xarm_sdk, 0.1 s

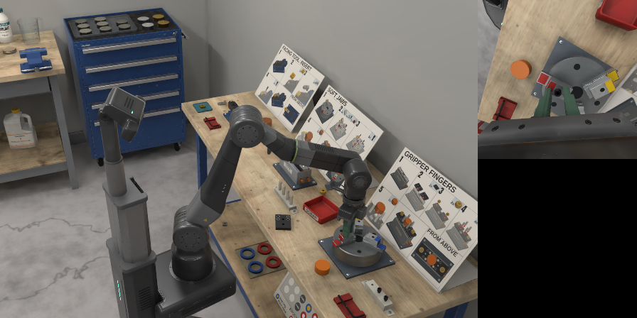R 472 -317 1017, 0 0 -100, 92 38 0, 21. Base. Camera -543 -1204 2168, 46 69 -56, 84 -54 1
arm.set_servo_cartesian([472.1, -316.7, 1016.6, -179.8, 0.1, 112.5])
arm.set_gripper_position(161)
base.move(0.0, 0.0, 0.0)

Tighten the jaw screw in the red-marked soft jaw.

arm.set_servo_cartesian([471.6, -316.3, 1017.5, -180.0, -0.1, 142.5])
base.move(0.1, -0.2, 0.0)
